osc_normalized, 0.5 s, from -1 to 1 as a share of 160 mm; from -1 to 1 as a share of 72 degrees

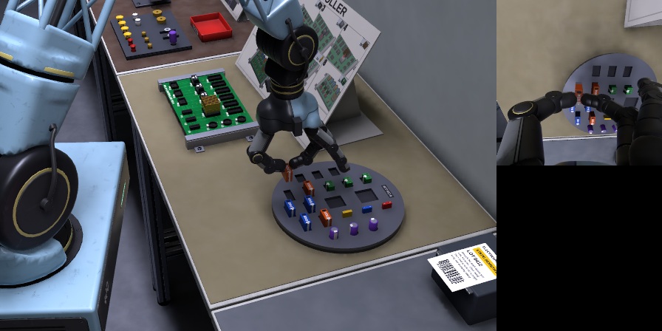R 456 378 76, 4 1 -100, 97 23 4, 6, tips 0 -16 158, 30 108 169, 0 13 160, -30 105 171. Camera 346 -684 919, 2 79 -62, 100 -3 0

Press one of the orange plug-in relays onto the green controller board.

[-0.210, 0.580, 0.046, 0.001, 0.002, -0.421, 1.00, 0.000, 0.000, 0.000, 0.000, -0.033, 0.018, 0.000, -0.013, -0.002, 0.000, -0.024, 0.015]
